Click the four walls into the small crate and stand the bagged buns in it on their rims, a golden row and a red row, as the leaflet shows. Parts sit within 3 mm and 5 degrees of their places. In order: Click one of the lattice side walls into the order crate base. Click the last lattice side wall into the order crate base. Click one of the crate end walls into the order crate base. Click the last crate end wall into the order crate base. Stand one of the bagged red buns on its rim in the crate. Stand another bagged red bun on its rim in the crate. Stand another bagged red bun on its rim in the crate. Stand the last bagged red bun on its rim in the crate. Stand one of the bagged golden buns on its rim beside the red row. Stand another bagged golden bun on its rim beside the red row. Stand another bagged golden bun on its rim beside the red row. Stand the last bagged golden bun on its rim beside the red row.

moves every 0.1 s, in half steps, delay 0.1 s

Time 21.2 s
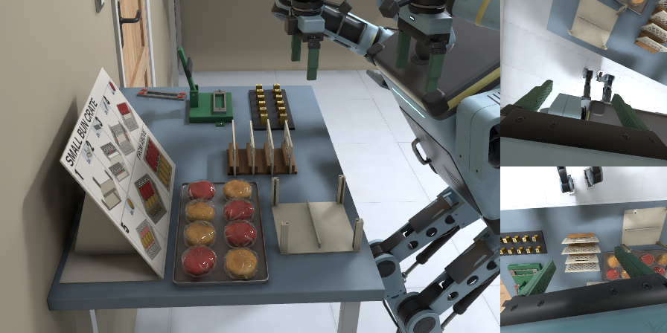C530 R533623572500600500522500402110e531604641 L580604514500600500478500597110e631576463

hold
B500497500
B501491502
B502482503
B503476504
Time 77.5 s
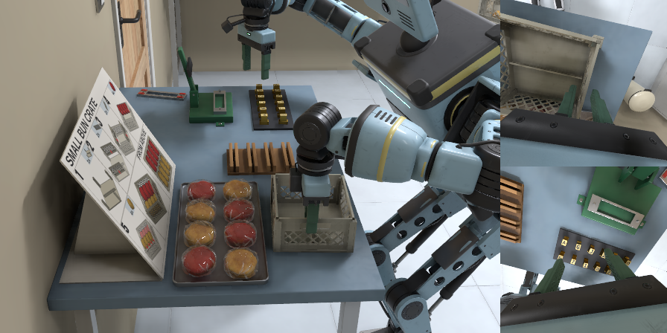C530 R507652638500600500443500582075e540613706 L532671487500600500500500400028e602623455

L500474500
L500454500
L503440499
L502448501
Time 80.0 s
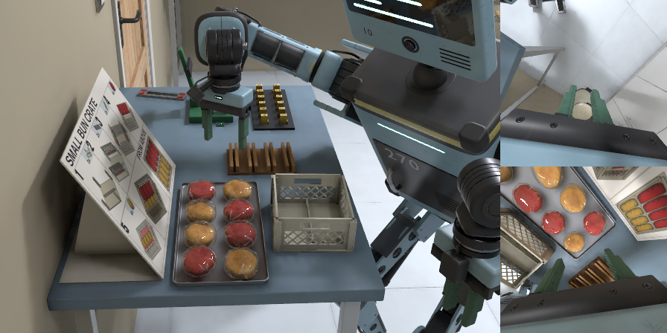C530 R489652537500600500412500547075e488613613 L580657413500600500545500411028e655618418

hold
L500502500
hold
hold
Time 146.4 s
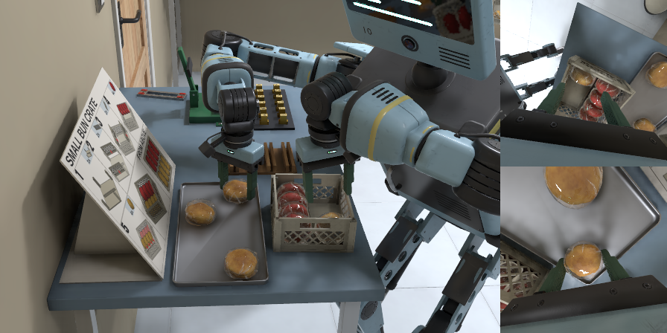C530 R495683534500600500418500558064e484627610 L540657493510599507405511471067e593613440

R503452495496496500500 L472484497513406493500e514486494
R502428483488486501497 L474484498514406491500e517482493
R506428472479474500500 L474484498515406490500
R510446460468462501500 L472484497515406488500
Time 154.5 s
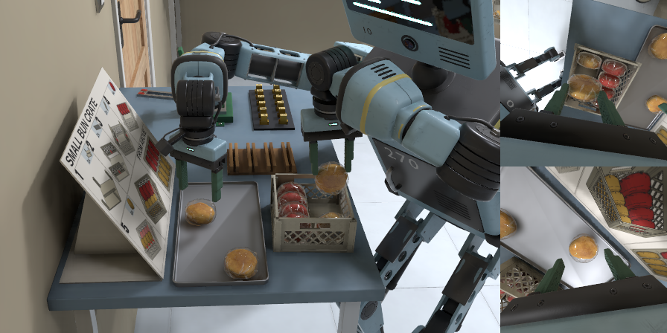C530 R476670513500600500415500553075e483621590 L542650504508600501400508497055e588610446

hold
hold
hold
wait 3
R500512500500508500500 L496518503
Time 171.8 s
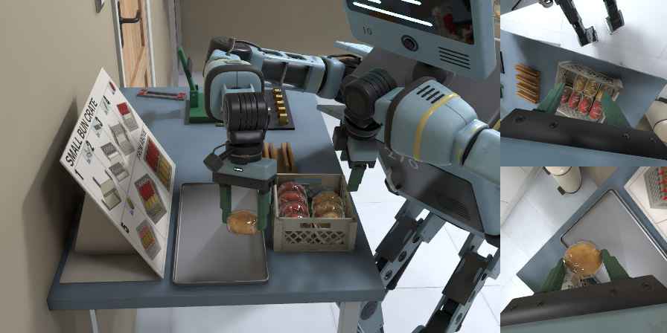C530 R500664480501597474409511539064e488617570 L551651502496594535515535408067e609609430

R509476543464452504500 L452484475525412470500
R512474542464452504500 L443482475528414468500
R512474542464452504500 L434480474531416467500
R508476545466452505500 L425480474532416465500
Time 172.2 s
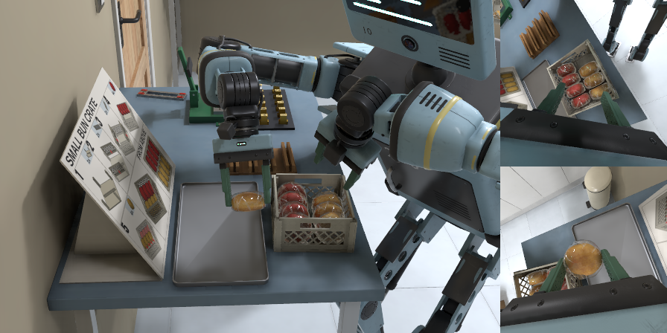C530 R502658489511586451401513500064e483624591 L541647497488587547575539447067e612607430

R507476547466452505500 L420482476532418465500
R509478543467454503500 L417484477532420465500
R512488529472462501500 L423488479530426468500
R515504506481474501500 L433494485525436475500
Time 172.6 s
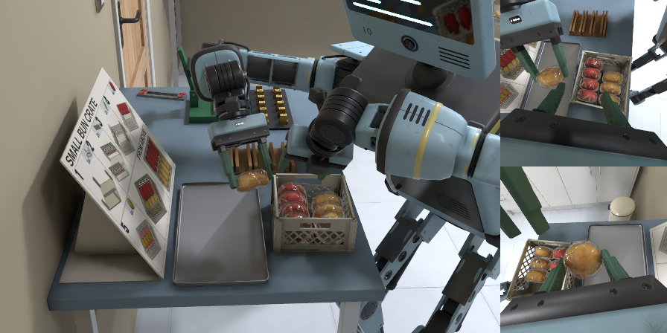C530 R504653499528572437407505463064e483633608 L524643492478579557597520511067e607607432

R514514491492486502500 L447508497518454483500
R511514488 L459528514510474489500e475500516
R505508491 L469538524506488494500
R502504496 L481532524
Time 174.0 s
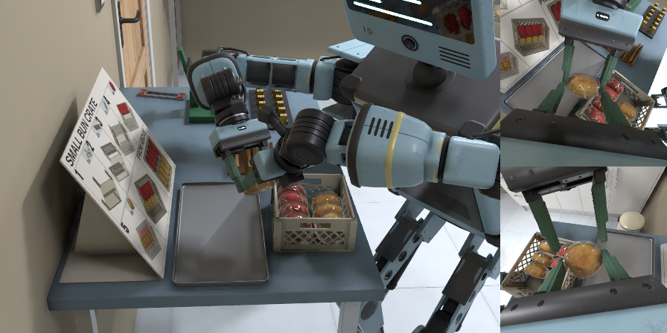C530 R507655498536567435412500452064e483637609 L509650495468574559588500548067e599608437

L496512507
L497510505
hold
hold
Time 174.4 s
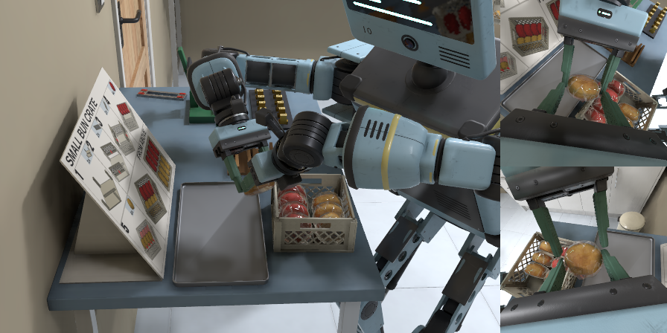C530 R507655498536567435412500452064e483637609 L508652496468574559588500548067e598609438

L500500500500498500497
hold
L500500500499500502497
L500500500499500502497
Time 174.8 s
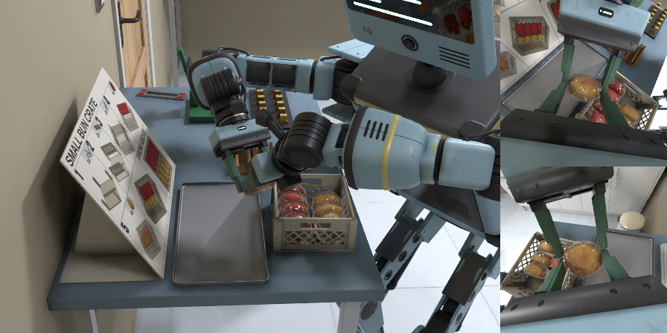C530 R507655498536567435412500452064e483637609 L508652496468574558587500548064e598609438

L500500500500500500500
L500500500500500500497
hold
L500500500500500500497
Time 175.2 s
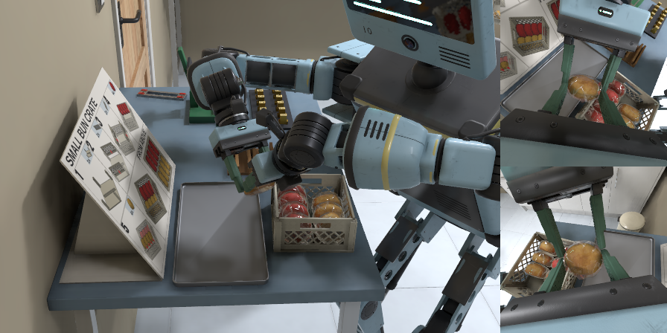C530 R507655498536567435412500452064e483637609 L508652496467574558588500548058e598609438

hold
L500500500500500500497
hold
L500500500500500500497
hold
L500500500500500500497
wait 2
R500500500500500500511
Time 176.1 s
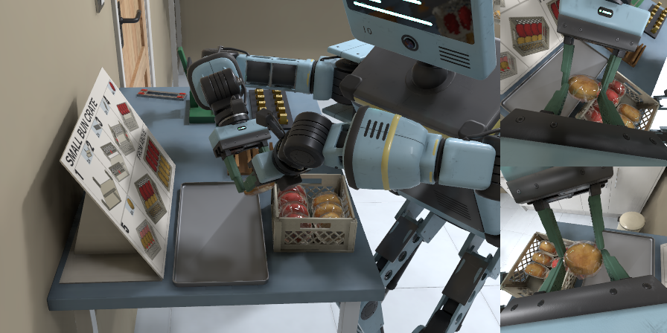C530 R507655498536567435412500452064e483637609 L508652496467574558588501548054e598609438

hold
hold
hold
R497496505 L503492495
R493488514 L506482485
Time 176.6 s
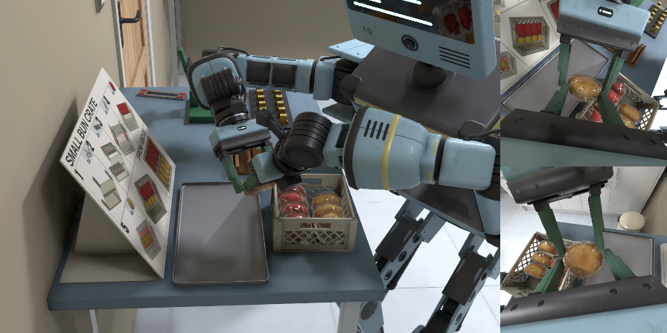C530 R507655498536567435412500452075e483637609 L508652496467575558588500548054e598609438

R486474527 L515472481496510503500
R478460541 L524468485490526511500
R472450549 L529474502481546519500
R471448550 L529488518473562526500
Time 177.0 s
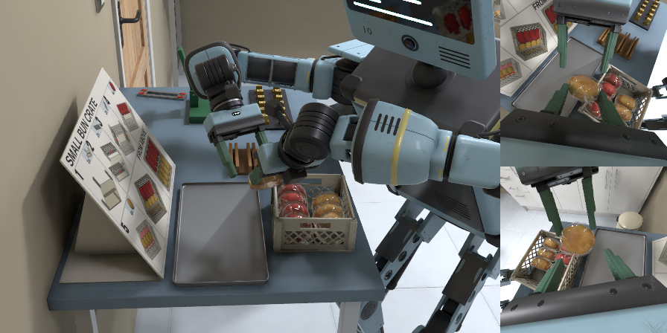C530 R503649505536567435412500452075e484635614 L512646493471576558593508536054e600607436

R471448550 L528498528470574532500
R471448550 L529502531467580532500
R476454541e510482523 L530502529466582534500e490500511
R484466530 L530502529468584535500e484494517
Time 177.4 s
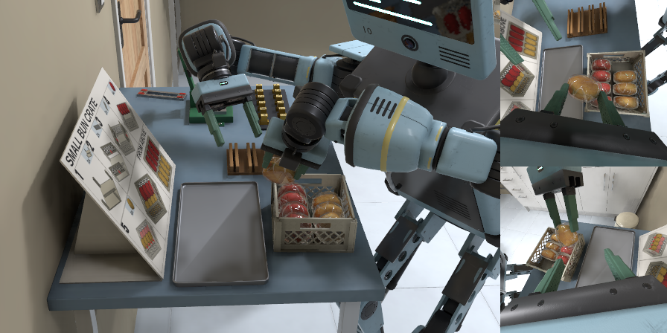C530 R497637516536567435412500452075e486633621 L518645499484584552592532477054e597608438

R491480518 L529502527470584532500e486494518
L529502527472584531500e484496517
L530500529475586530500
L530500529477588526500
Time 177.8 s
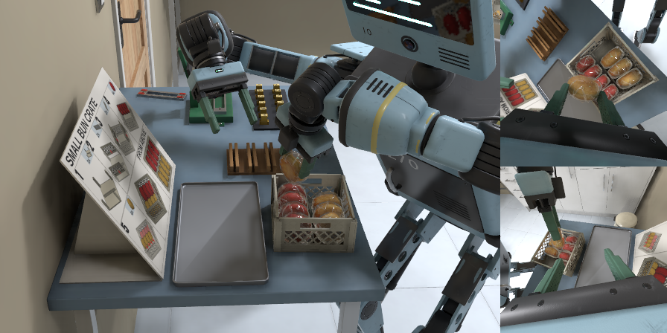C530 R495633519536567435412500452075e487631623 L524646505492591540548539422054e594607442

R500502500 L530502529479590523500
L530502529480592521500
L530502529482592517500
L530500529485592512500
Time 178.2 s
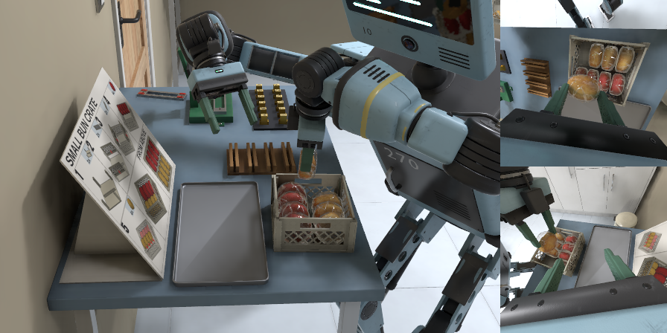C530 R495634519536567435412500452075e487631623 L531646511499596528480527406054e590607446

L530500529485592510500e477498531
L530500529486594509500e478494533
L530498529486592506500
L526498527486588506500
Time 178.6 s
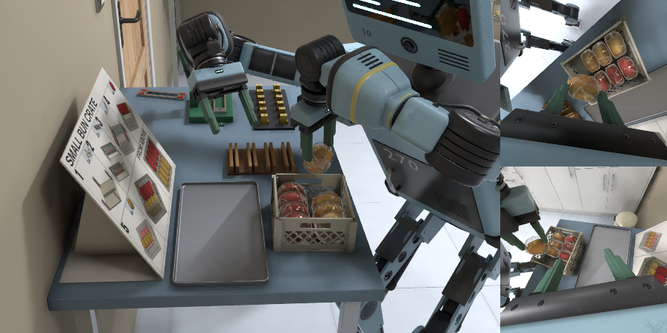C530 R495634519536567435412500452075e487632623 L538646517507599515421515440054e585608452

L522506523488578505500
L516514517491564504500
L509524509493548501500
L504530502496530498500
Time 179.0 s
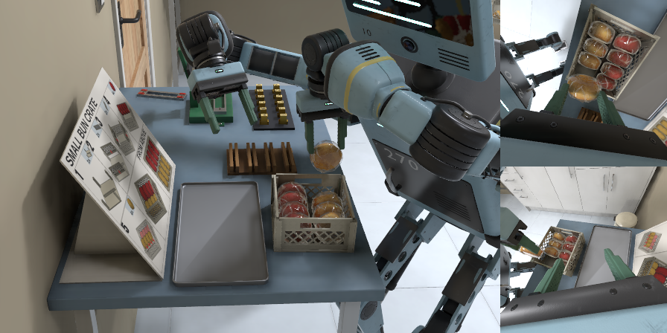C530 R495634519536567435412500452075e487632623 L542648522508600502401508489054e580608458

L500524500498516499500
L500512500
hold
hold
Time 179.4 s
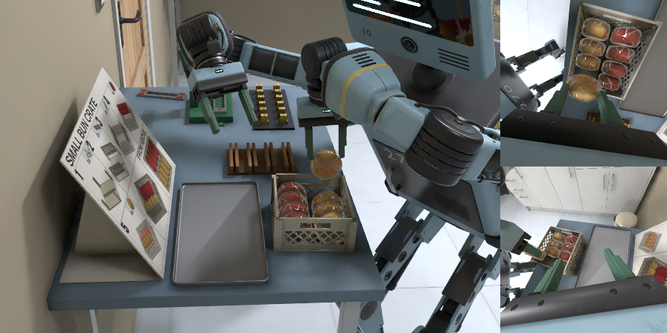C530 R495634519536567435412500452075e487632623 L542652522509600499400509500054e579611459

hold
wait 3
L499516502
L498532504
L501540503
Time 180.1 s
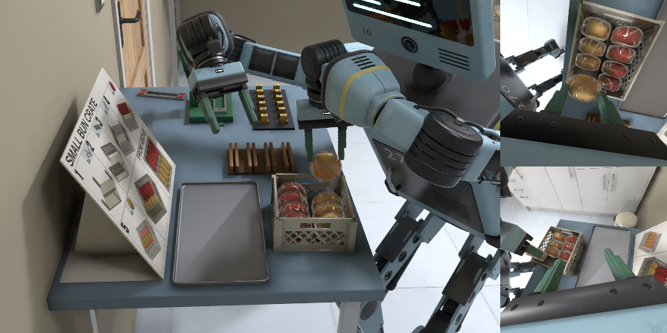C530 R495634519536567435412500452075e487632623 L542654522508600499400508499054e578612459

L502540501
L501538498
L500534500
L500530500
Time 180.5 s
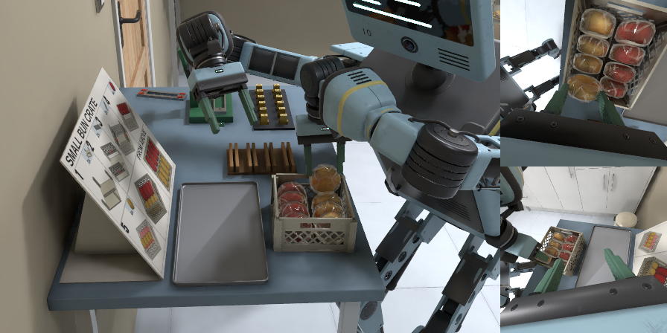C530 R495634519536567435412500452075e487632623 L542663522509600500400509500054e577616457

L500528500
L501526498
L503526499
L503522499e500506496
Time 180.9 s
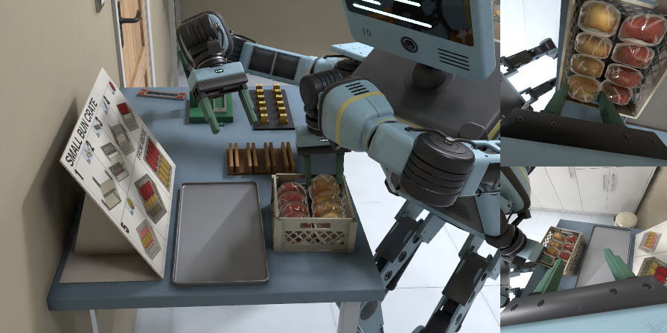C530 R495634519536567435412500452075e487632623 L542669522508600499400508499054e577620457

L501518498e502500496
L500512500e501502498
L500510500
hold
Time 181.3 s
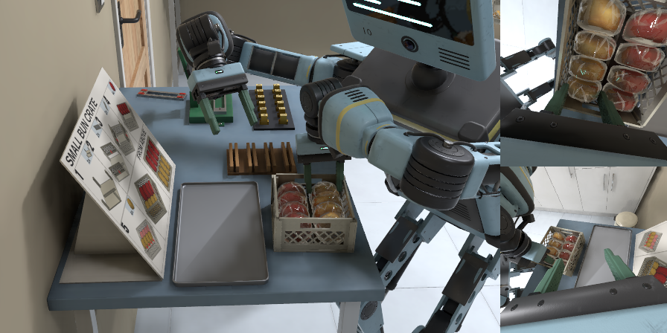C530 R495634519536567435412500452075e487632623 L542673522509600500400509499054e577621456

hold
hold
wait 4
L500500500500500500504
hold
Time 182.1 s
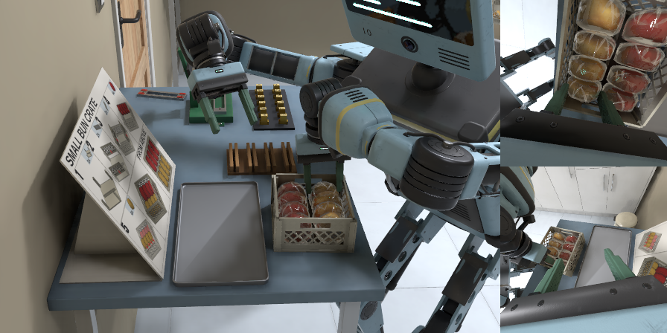C530 R495634519536567435412500452075e487631623 L542673522509600500400509499054e577621456

L500498500
L500492500
L501480498
L503468499
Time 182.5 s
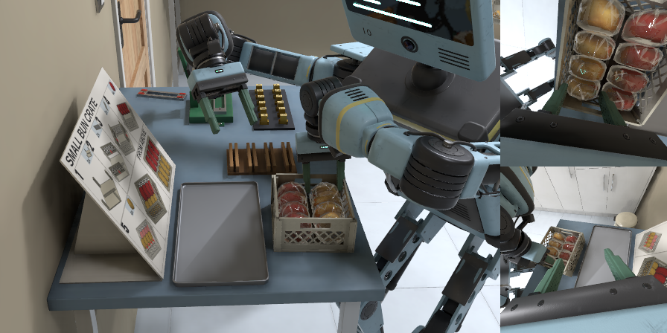C530 R495634519536567435412500452075e487631623 L542672522509600500400509500058e577621456

L503452499
L503430499
L510414494
L520412488
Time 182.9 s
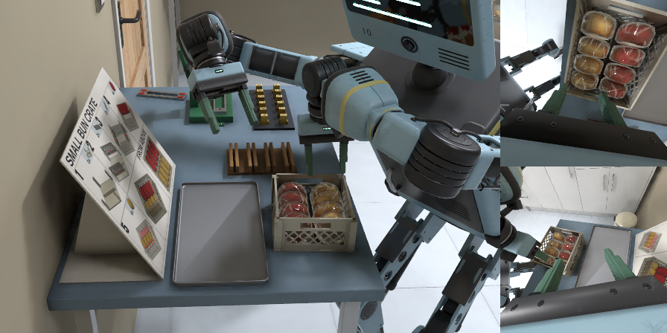C530 R495634519536567435412500452075e487631623 L543659522508600500400508500058e578616457

L525414484
L525416482
L521430486e522460496
L515452490
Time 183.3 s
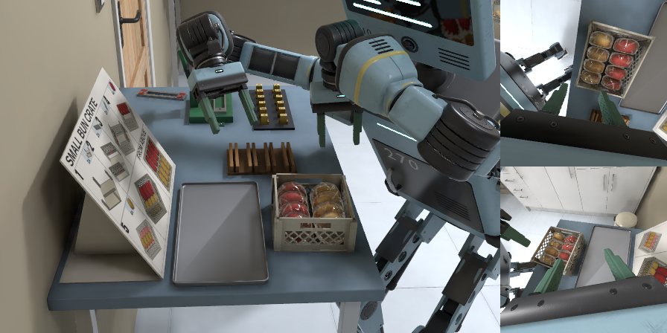C530 R495634519536567435412500452075e487631623 L548640518508600500400508500058e583607456

L508472493
hold
hold
hold
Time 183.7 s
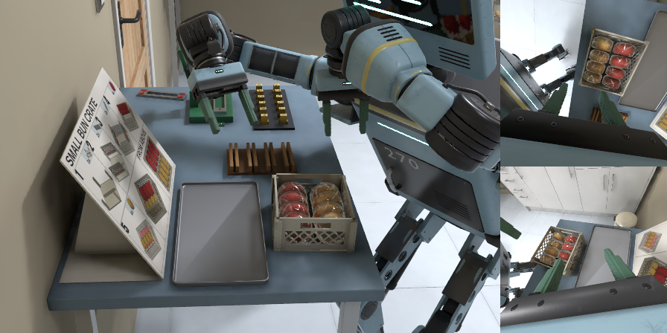C530 R495634519536567435412500452075e487631623 L550635517508600500400508499058e585602455

hold
hold
hold
hold
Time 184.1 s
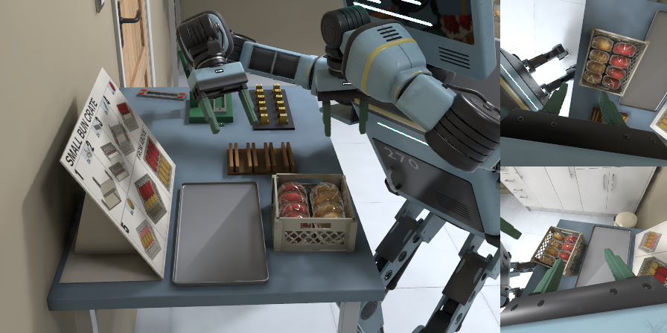C530 R495634519536567435412500452075e487631623 L550635517509600500400509499058e585603455

hold
hold
hold
hold
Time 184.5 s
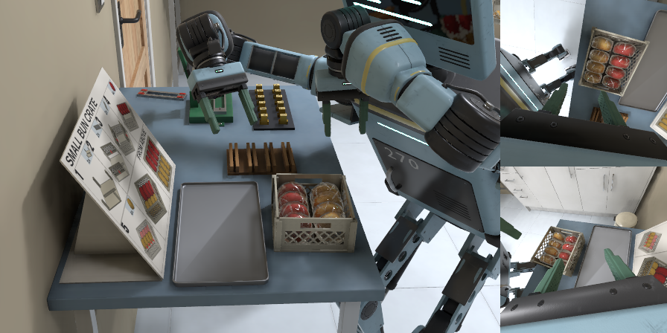C530 R495634519536567435412500452075e487631623 L550635517509600500400509499058e585603455

done
